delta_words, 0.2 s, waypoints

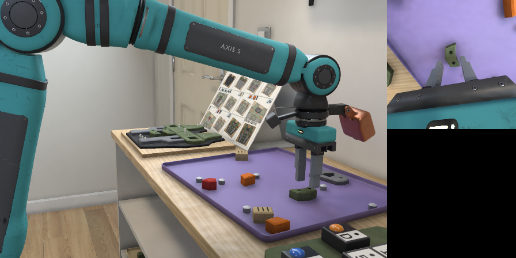R 247 285 826, 0 100 0, -37 0 93, 39. Base. Camera 333, 0 21 98, 100 0 0

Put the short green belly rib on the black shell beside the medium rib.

R right 1 down 1 near 1 B500500500
